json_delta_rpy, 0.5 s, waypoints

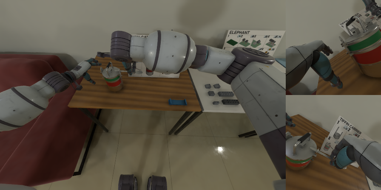R 695 103 167, 7 -1 -100, 99 -10 7, 5, tips 21 44 154, 30 69 155, 6 71 155. L 745 370 94, 55 -16 -82, -79 22 -57, 119, tips 22 14 151, 29 -128 154, 5 -130 155. Base. Head 3 54. Camera 227 4 559, 59 3 -81, 5 -100 0

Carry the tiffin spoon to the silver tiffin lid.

{"right": {"position": {"x": 1.0, "y": 12.9, "z": 0.1}, "rotation": {"roll": -0.1, "pitch": 0.3, "yaw": -0.3}, "grip": 0.00, "thumb": {"thumb_x": 3.0, "thumb_y": 14.0, "thumb_z": -4.0}, "index": {"index_x": -0.8, "index_y": -10.0, "index_z": -3.3}, "middle": {"middle_x": 0.3, "middle_y": -3.9, "middle_z": -1.9}}, "left": {"position": {"x": -0.5, "y": -0.4, "z": 0.3}, "rotation": {"roll": 0.2, "pitch": 0.2, "yaw": 0.1}, "thumb": {"thumb_x": 0.0, "thumb_y": -0.4, "thumb_z": 0.1}, "index": {"index_x": 0.0, "index_y": -1.4, "index_z": -0.5}, "middle": {"middle_x": 0.0, "middle_y": -0.1, "middle_z": 0.0}}, "base": {"forward": 0.9, "left": 0.0, "turn_left": 0.0}, "head": {"pan": -0.6, "tilt": 0.5}}
